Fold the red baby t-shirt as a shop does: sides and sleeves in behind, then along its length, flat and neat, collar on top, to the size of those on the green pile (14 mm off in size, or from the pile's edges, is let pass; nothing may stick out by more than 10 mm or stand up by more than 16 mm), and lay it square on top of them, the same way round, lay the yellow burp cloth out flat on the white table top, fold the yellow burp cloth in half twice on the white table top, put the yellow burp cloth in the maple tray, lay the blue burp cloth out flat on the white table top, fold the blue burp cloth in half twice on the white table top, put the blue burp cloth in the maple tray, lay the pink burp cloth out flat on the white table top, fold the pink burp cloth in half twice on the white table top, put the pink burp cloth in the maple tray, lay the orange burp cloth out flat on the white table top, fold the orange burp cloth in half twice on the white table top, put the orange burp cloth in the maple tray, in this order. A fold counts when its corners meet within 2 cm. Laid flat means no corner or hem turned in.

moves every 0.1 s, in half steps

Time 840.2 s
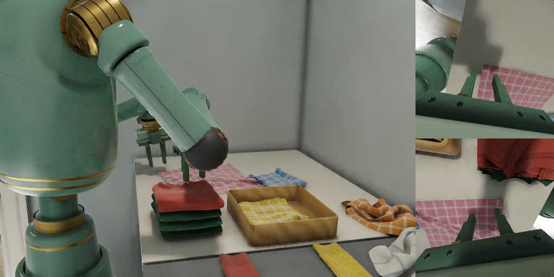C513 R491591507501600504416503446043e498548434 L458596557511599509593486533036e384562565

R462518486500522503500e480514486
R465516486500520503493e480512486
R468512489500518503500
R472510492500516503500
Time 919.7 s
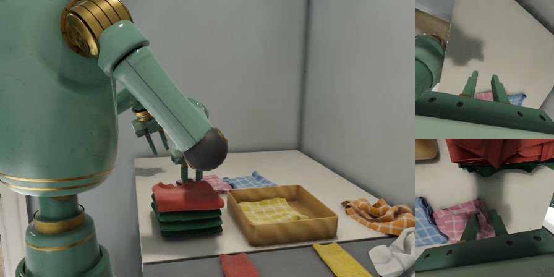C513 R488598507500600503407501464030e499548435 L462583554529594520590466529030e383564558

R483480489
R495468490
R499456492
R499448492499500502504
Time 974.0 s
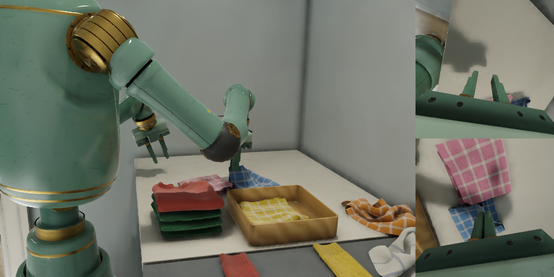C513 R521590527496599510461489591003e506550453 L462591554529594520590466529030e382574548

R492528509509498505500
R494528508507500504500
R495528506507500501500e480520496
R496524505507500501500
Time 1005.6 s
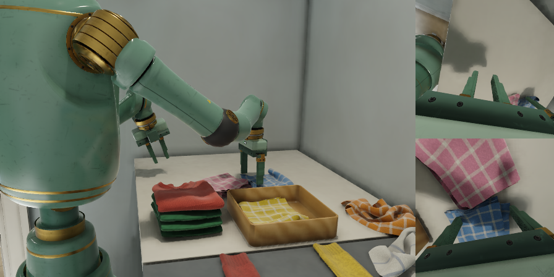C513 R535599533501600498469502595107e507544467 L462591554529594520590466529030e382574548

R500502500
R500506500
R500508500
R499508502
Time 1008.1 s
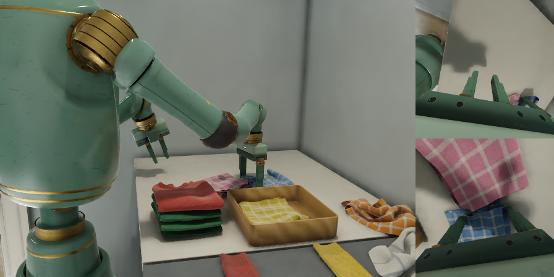C513 R535602531502600497460504592093e506545466 L462591554529594520590466529030e382574548

R498500496502494501500
R500500497500494500500
R500498497
R498498499500498500500
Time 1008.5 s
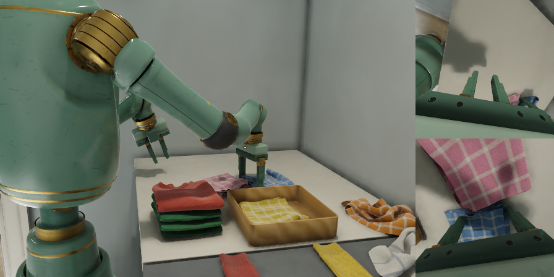C513 R535602531501600497456503590093e506545465 L462591554529594520590466529030e382574548

hold
hold
R500498500497500497500
R500498500493500496500
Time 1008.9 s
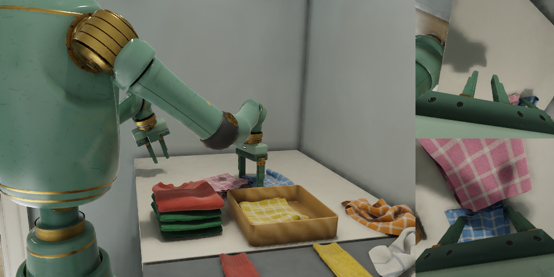C513 R534602531501600497456504590093e506545466 L462591554529594520590466529030e382574548

R500496500491500495500
R500496500490500494500
R498496499490500497500
R497496500493500496500
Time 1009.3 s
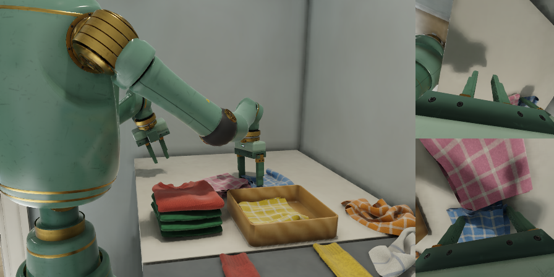C513 R534601531505599489456512589093e506544469 L462591554529594520590466529030e382574548

R500498500495500496500
R500500500
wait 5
R498502499
hold
hold
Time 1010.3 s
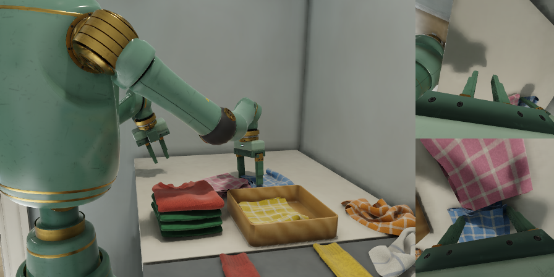C513 R534601531507599487456514589093e506544470 L462591554529594520590466529030e382574548

R500500497
R500500494
R500500494
R500500494
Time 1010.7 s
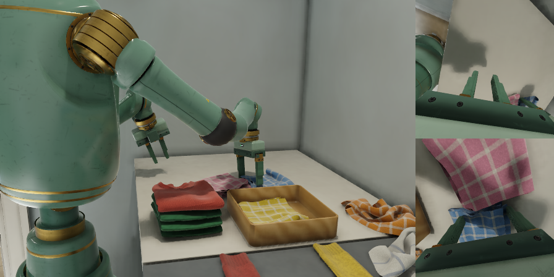C513 R534601530507599487456514589093e506544469 L462591554529594520590466529030e382574548

R500500494
hold
hold
hold
R500492500
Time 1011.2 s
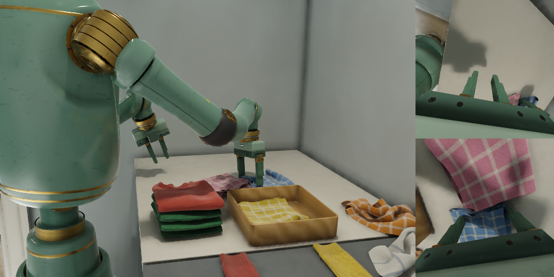C513 R534601530507599487456515589093e506544469 L462591554529594520590466529030e382574548

R500484500
R500478500
R498480499
R497488500
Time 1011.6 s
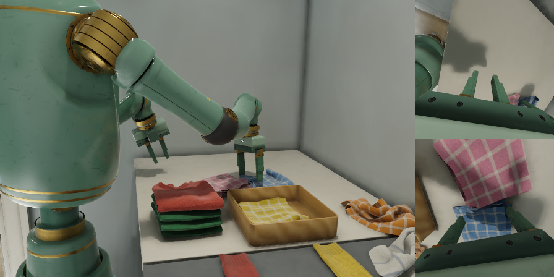C513 R534597530507599487456515589093e507543468 L462591554529594520590466529030e382574548

hold
R500498500
hold
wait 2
R492500522506508502471
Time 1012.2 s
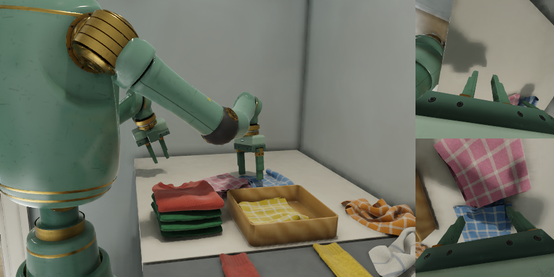C513 R534597530507599487456515589093e507543468 L462591554529594520590466529030e382574548

R484500544512514505460
R480500551513516506460
R484500547513516506481
R490500528
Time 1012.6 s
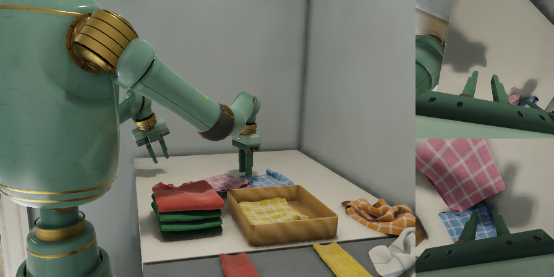C513 R531597539502600494465506594035e504542475 L462591554529594520590466529030e382574548

hold
R500498500
hold
R500500500
R498504499
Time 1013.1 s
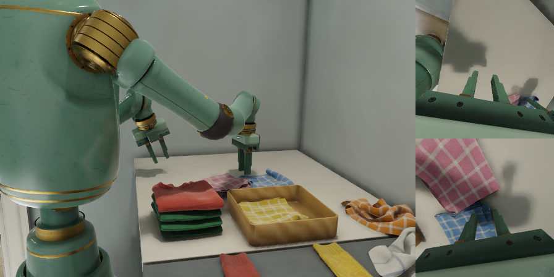C513 R530597541501600496467504594035e504542475 L462591554529594520590466529030e382574548

R497506500502500501500
R499508502
R499508502
R499508502
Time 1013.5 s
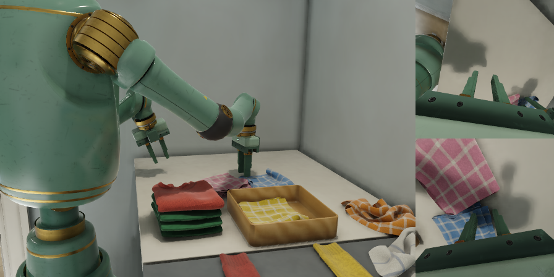C513 R530599541500600497467503595035e504542475 L462591554529594520590466529030e382574548

R500508500
R498508499
R498508499
R499508502
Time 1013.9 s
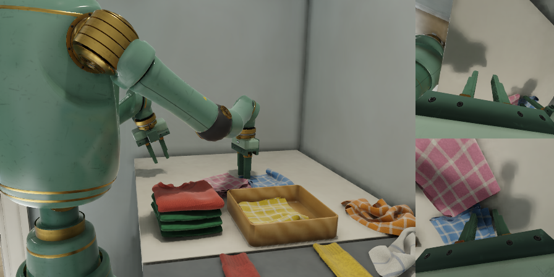C513 R530601541501600497467503594035e503543476 L462591554529594520590466529030e382574548

R499508502
R500506500
R498508499
R498506499
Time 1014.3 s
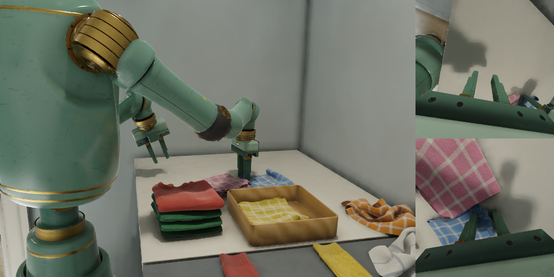C513 R530602541501600497467503594035e503543476 L462591554529594520590466529030e382574548

R500498500
hold
hold
hold
hold
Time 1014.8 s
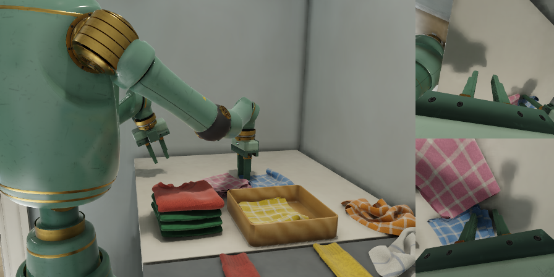C513 R530602542501600497467503594035e503543476 L462591554529594520590466529030e382574548

hold
R501500496500502500496
R501498493500502500492
hold
R501498496501500498495
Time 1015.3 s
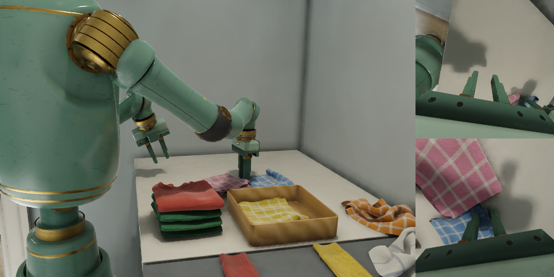C513 R530602541501600497468503595027e503543475 L462591554529594520590466529030e382574548

R501498496
R501500496500500500496
R501500496
R501498493500500500495
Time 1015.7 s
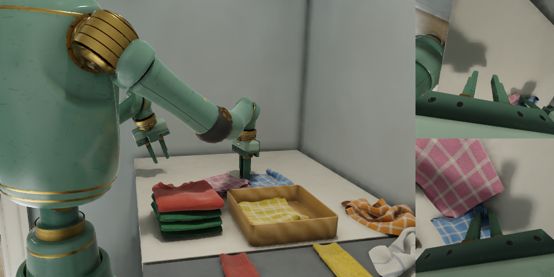C513 R531602540501600497468503595018e503543474 L462591554529594520590466529030e382574548

R501498493
R502500494500500500497
R501500496
R501498496500500500497
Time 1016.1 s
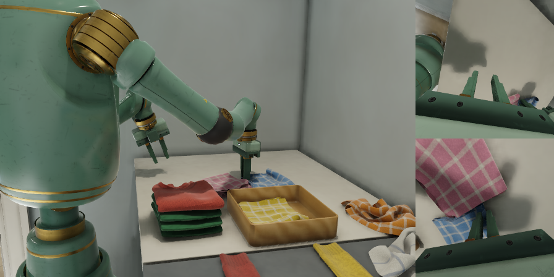C513 R531602539501600497468503595010e504544473 L462591554529594520590466529030e382574548

R501498496
R501498496500500500504
hold
hold
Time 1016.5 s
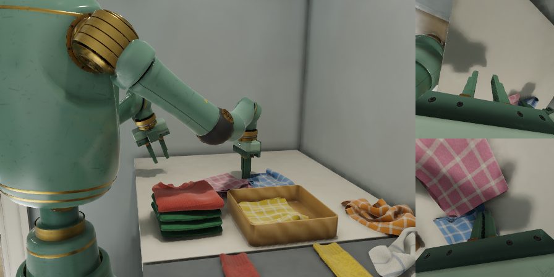C513 R531602538501600497468503595004e504544472 L462591554529594520590466529030e382574548

R500498500500500500495
hold
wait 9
R498498499
hold
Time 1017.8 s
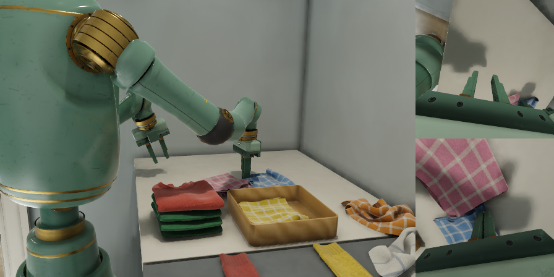C513 R531601538501600497468503595002e504544472 L462591554529594520590466529030e382574548

hold
hold
R503488497
R502478494
R502474491
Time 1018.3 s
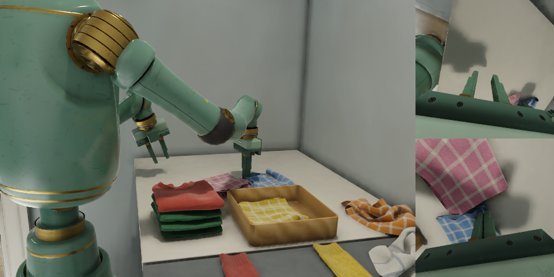C513 R532599537501600497468503595002e505544471 L462591554529594520590466529030e382574548

R501476493
R501484496
hold
hold
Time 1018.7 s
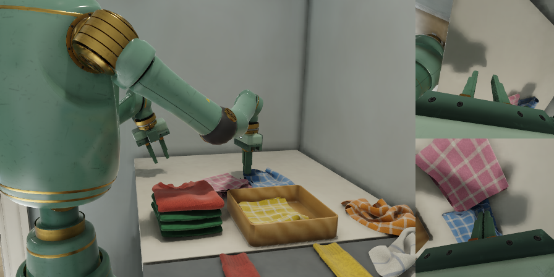C513 R532596536501600497468503595002e506543470 L462591554529594520590466529030e382574548

hold
hold
R499500492504498501500
R499500483509498502500
R497500482512498505500
